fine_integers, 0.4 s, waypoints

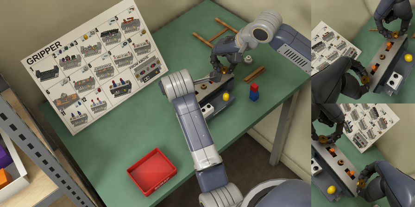R 570 -152 112, -1 -1 -100, 96 29 -1, 18, tips 15 30 124, 24 63 125, 6 64 125, -10 40 59, -21 40 54. L 571 27 110, -1 -1 -100, -90 43 0, 18, tips 15 -30 124, 24 -63 125, 6 -63 125, -10 -40 59, -21 -40 53. Base. Camera 37 369 940, 55 -26 -79, -60 -79 -16
57036,-15227,11180,-18714,-25199,134,1775,1502,3049,12389,2383,6255,12501,598,6392,12484,-980,4029,5936,-2113,3973,5372,57109,2712,11018,16723,-26483,63,1806,1498,-3015,12362,2397,-6326,12508,579,-6315,12478,-957,-3999,5891,-2122,-4038,5350,0,0,0

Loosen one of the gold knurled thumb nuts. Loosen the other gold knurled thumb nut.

57076,-15236,11115,-5196,-30993,10,370,1584,4611,11890,2272,5556,12300,586,5661,12227,-986,4085,5760,-2115,4076,5139,57176,2565,11018,26952,-15978,5,319,1750,-4513,11874,2244,-5448,12247,534,-5486,12137,-965,-4059,5767,-2084,-4044,5286,36,22,-3
